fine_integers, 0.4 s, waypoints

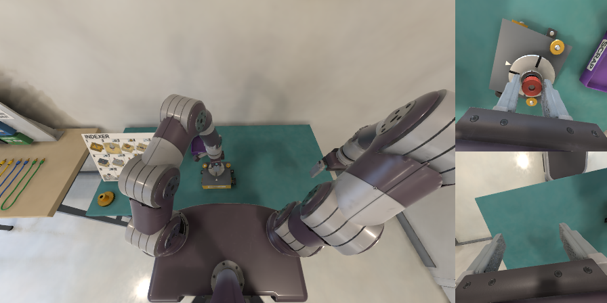R 267 -393 305, 0 0 -100, 0 100 0, 94. L 395 61 129, 0 1 -100, 98 19 0, 39. Base. Head 0 57. Camera 12 -2 860, 54 0 -84, 0 -100 0
26657,-39278,30488,-13,31374,42,9400,39500,6147,12882,-20032,-24156,-85,3856,0,0,0,-16,9949

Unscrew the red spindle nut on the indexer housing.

26657,-39293,30485,-13,31375,43,9400,39596,6156,12815,-28948,-12156,-108,3856,12,-17,-1,-16,9949
